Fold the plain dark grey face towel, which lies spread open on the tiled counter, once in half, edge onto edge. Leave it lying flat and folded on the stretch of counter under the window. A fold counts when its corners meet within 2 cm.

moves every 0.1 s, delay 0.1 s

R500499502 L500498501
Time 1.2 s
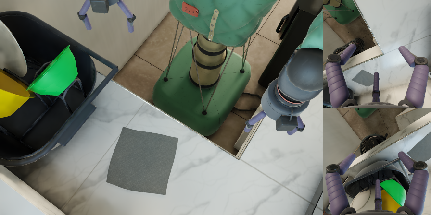C566 R464655376500600500583500445102e476571460 L558678320500600500583500445102e596575387

L495499500500497500500
L488500498501493501500
L479501496501488501500
L472502494502484501496
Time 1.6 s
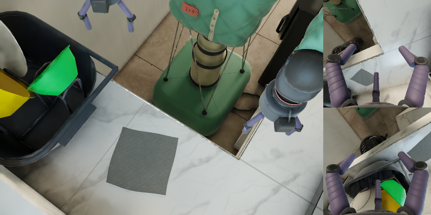C566 R464655376500600500583500445102e476571460 L556679319499600501586501448102e595575386

L466503493502480501500
R500498501 L463503492502478502495
L462504491502477502500
L462504491502477502497
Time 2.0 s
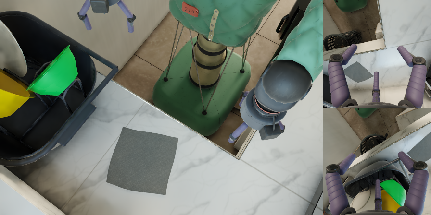C566 R464655375500600500583500445102e476571460 L545680316498600503595503469097e590578381

L462505491502477502500
L461505491502477502500
L461506491502477502500
L461507491502477502496
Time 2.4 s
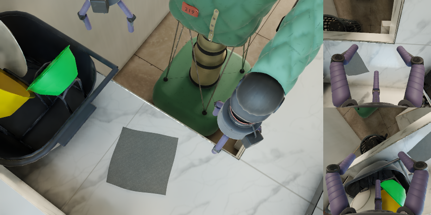C566 R464655375500600500583500445102e476571460 L532682313495600505600505496095e582583376

L462507491502477503500
L462508491502477503500
L463509491502477503500
L462510491502477502500
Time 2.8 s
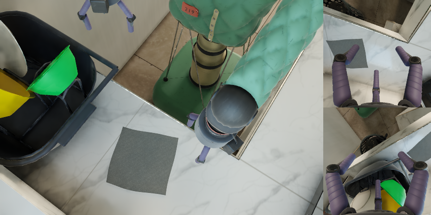C566 R464655375500600500583500445102e476571460 L519685309491599506597507523091e574589371

L463511491502477502500
L463511491502477502500
L464513492502477502500
L464514492502477502500
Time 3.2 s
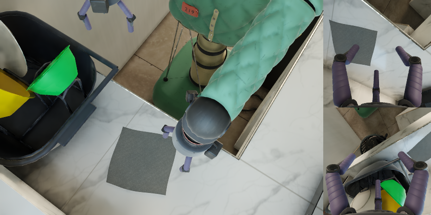C566 R464655375500600500583500445102e476571460 L506690305488599506587508549091e566596367

L467515492501478502500
L469515492501479502500
L473515494501483502500
L476515495
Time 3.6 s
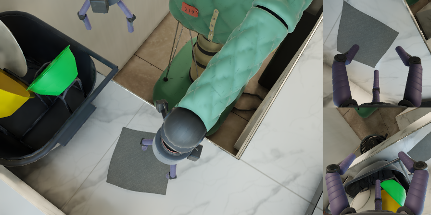C566 R464655375500600500583500445102e476571460 L495695302485599504571508569091e558604364

L483511496500495501500
L490506498
hold
hold
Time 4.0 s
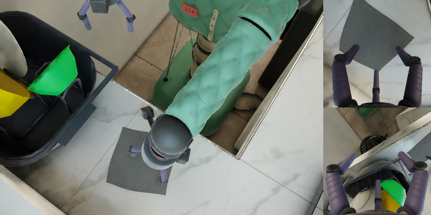C566 R464655375500600500583500445102e476571460 L490699300483599504567508574091e553611363

hold
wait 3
L501497502
hold
L501497503
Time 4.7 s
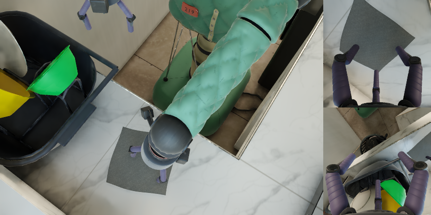C566 R464655376500600500583500445102e476571460 L489699300483599504567509574091e553611363

hold
L501498502
hold
hold
L502507502
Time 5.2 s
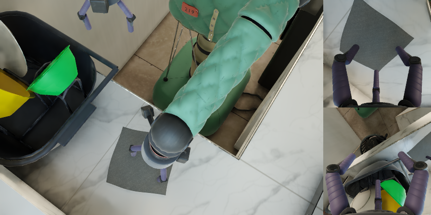C566 R464655376500600500583500445102e476571460 L490699301483599504567509574091e553610363

L504516504
L504521504
L503518503
L502510502
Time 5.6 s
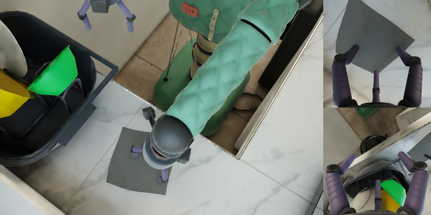C566 R464655376500600500583500445102e476571460 L490703301483599504567508574091e553611362

hold
hold
hold
hold
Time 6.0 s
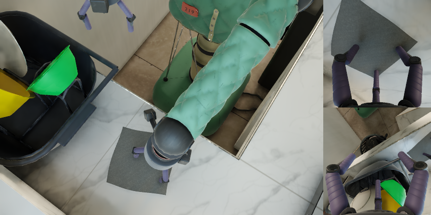C566 R464655376500600500583500445102e476571460 L491706302483599504567509574092e554612362

L502500500
L505501498500502500500
L510501494500504500500
L515501490500506500500
L520501486500508500500
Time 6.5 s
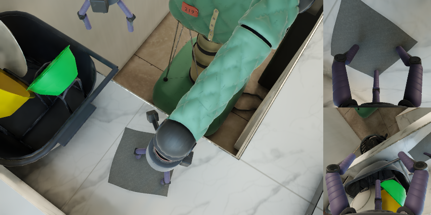C566 R464655376500600500583500445102e476571460 L493706300484599504569508572092e554613361

L524501483500509501500
L527501482500510501500
L527501482500511501500
L526501483500510500500
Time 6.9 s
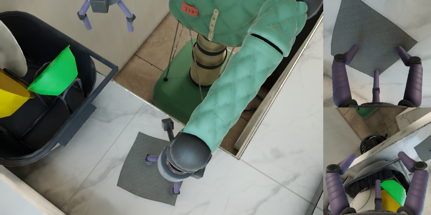C566 R464655376500600500583500445102e476571460 L500706295484598506576509565092e557615359

L521502486500509500500
L516501490500506500500
L509501495
hold
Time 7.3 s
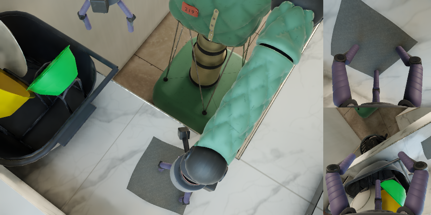C566 R464655376500600500583500445102e476571460 L507706290485599507581508557092e560618357

hold
hold
R510499494499499499490 L502497502
R520499486498499498474 L502492503500501501490
R532501476497498496500 L504487505500500502500
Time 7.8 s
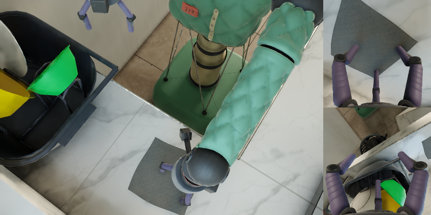C566 R465655375500600500583500445102e476571459 L507706290485599507582508557092e560618356

R539502469496498495460 L505481507501500504490
R544505463495497494460 L508480512501500505500
R545507459495497494460 L510482515502500506460
R544511456495497493470 L512486518502500507460
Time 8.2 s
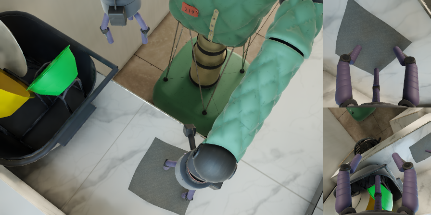C566 R477656365505600496584494447070e479573453 L509702291481598508582511557081e563613358

R542514455495497493473 L513489519502500507460
R538519453494497493500 L513492521502500507466
R535523452494497493500 L513494521502500507500
R529527452494497493500 L513497520502500507500
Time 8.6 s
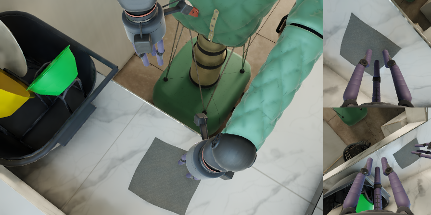C566 R491661350513599492585485450024e484578440 L513698297473596510580516557025e571605361

R523531451494497493500 L511499517502500506500
R516536452494497493500 L507500512501500504500
R511539453494497493500
R504543455494497493500
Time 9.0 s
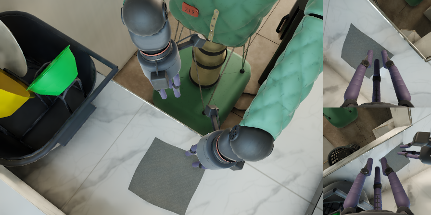C566 R500671333521597487586475455024e487589426 L517698303467594512579521558024e576600363

R498545458494498494500 L500498502
R494544464495498495500
R491541469496499496500
R490535477
